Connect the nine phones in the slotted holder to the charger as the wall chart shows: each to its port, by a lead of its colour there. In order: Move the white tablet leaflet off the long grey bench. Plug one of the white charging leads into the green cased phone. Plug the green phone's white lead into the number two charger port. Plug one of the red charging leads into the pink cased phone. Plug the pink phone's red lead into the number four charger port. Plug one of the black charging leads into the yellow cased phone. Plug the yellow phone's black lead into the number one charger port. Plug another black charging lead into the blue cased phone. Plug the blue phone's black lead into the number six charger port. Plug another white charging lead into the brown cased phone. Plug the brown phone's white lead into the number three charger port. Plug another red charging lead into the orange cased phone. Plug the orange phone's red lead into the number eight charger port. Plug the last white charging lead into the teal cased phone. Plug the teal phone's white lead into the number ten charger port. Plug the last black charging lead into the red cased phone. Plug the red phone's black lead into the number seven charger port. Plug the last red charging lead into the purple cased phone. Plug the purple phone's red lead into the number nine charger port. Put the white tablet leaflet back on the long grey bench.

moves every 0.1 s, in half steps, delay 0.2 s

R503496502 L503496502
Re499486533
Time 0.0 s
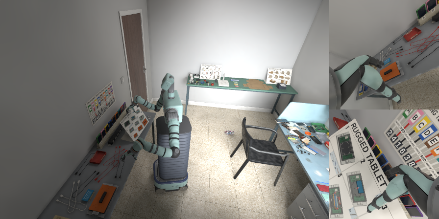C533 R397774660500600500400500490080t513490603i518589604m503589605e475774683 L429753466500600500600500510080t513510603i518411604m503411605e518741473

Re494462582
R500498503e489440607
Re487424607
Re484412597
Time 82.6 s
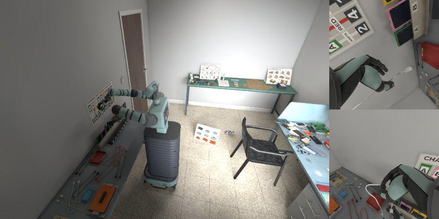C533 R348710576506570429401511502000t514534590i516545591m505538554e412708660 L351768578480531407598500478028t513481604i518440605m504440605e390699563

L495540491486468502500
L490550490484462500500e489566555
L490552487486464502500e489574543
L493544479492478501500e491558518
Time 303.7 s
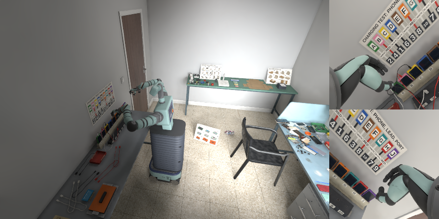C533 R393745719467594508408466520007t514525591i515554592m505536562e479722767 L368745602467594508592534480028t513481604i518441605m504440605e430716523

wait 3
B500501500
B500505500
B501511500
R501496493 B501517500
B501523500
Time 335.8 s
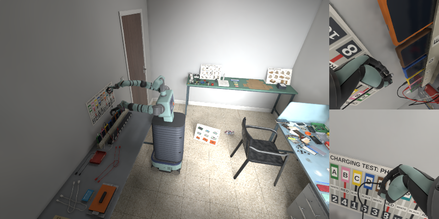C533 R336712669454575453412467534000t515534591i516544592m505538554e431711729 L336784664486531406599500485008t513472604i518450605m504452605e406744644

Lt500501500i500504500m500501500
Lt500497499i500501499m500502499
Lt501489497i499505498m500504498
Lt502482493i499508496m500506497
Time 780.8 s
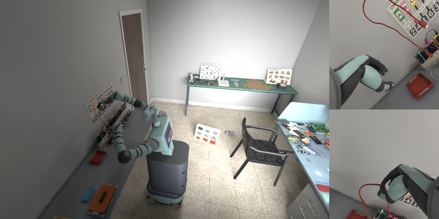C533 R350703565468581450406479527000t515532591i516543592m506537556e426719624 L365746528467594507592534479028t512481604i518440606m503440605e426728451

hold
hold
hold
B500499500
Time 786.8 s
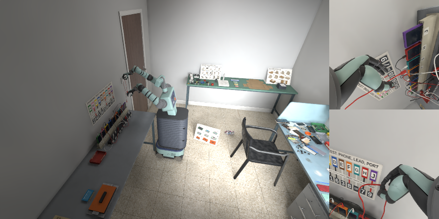C533 R369703742468581450406479527000t515532591i516543592m506537556e446719799 L374765746481536409598499479028t512481604i518440606m504440605e427721715

hold
hold
L503498500500502500500
hold
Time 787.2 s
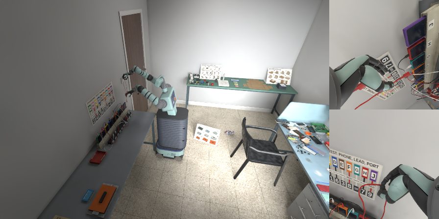C533 R370702742468581450406479527000t515532591i516543592m506537556e446719800 L372765745480531407598500479028t512481604i518440606m504440605e426724715

hold
L499516489500504500500
L497534478500508500500
L496542466500508500500e474522469
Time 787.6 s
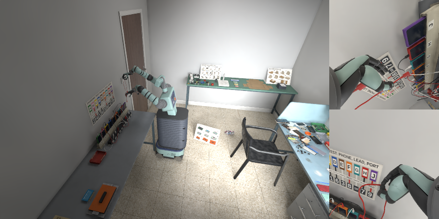C533 R370702742468581450406479527000t515532591i516543592m506537556e446719800 L371767745478530407597500477028t512481604i518440606m504440605e425724714

L496542461500506500500e475522464
L494532462500504500500e478520467
L495518465e484512472
L499506479
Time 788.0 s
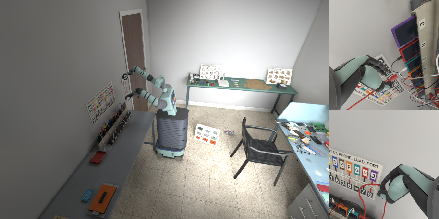C533 R369703742468581450406479527000t515532591i516543592m506537556e446719799 L370777737473530409596500472028t512481604i518440606m504440605e420727707

hold
L503498500
hold
hold
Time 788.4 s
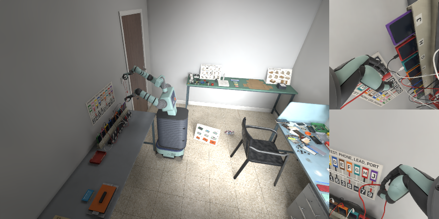C533 R370702742468581450406479527000t515532591i516543592m506537556e446719800 L369778734473530409596500472028t512481604i518440606m504440605e419727705

hold
hold
hold
L501496498
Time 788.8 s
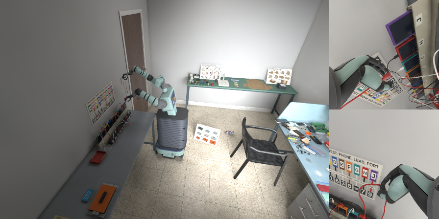C533 R369702742468581450406479527000t515532591i516543592m506537556e446719800 L369778734473530408596500472028t512481604i518440606m504440605e419727705

L501496498
hold
hold
L506492515502498501500
L509488530502494501500
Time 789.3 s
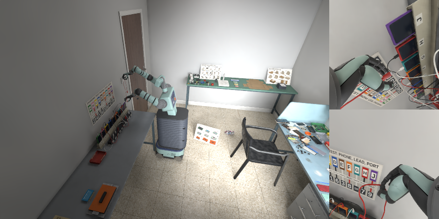C533 R369702742468581450406479527000t515532591i516543592m506537556e446719800 L369778734473530408596500472028t512481604i518440606m504440605e419727705

L511486537500492500500
L511480537500492500500
L509464527
L506448515500498500500
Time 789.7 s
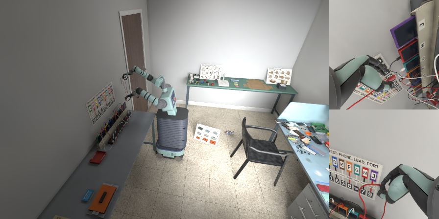C533 R369702742468581450406479527000t515532591i516543592m506537556e446719799 L371775742479531407597500477028t512481604i518440606m504440605e422727713

L505446504
L503456500
L501474498
hold
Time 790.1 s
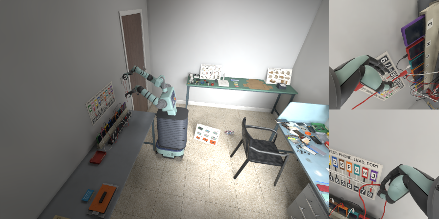C533 R370702742468581450406479527000t515532591i516543592m506537556e446719799 L371765744480531407598500478028t512481604i518440606m504440605e425723714

L503496500
hold
hold
hold
L502516494
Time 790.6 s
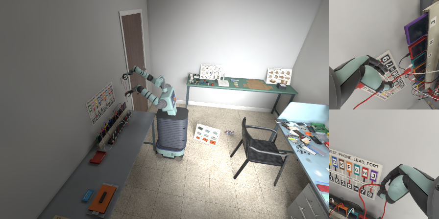C533 R369702742468581450406479527000t515532591i516543592m506537556e446719800 L371764744479531407598500478028t512481604i518440606m504440605e425723713

L500536487
L498546480e477530490
L496548476
L496540473
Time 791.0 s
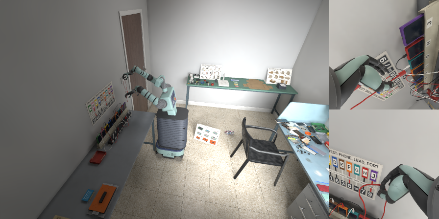C533 R369702742468581450406479527000t515532591i516543592m506537556e446719800 L370771741479531407598500478028t512481604i518440606m504440605e423726712

L498528473
L500510484
hold
L503496500
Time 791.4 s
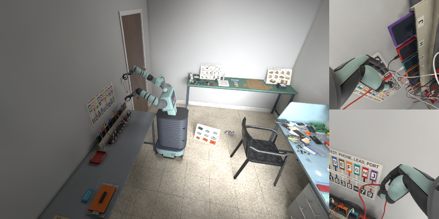C533 R369702742468581450406479527000t515532591i516543592m506537556e446719800 L369778736479531407598500478028t512481604i518440606m504440605e420728709

hold
Lt500497500i500504500m500503500
L504498501i500503500m500501500
Lt501492498i500506498m500503499
L504498501t500496500i500505500m500505500
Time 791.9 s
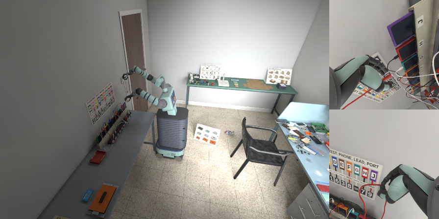C533 R370702742468581450406479527000t515532591i516543592m506537556e446719800 L369778737479531407598500478026t512480604i518442606m504442605e420728709

Li500504500
Lt500499501i500503500m500504500
Lt500497500i500505500m500505500
Lt500496500m500505500
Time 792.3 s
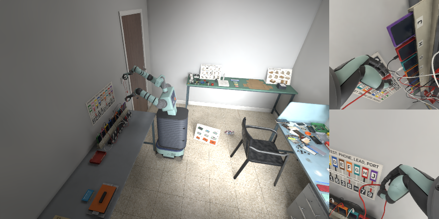C533 R370702742468581450406479527000t515532591i516543592m506537556e446719800 L370778737479531407598500478016t513476604i517448605m504446605e420728710

Lt500496500i500504500m500505500
Lt500496500i500505500m500505500
Lt500496500i500505500m500505500
Lt500496500i500505500m500505500
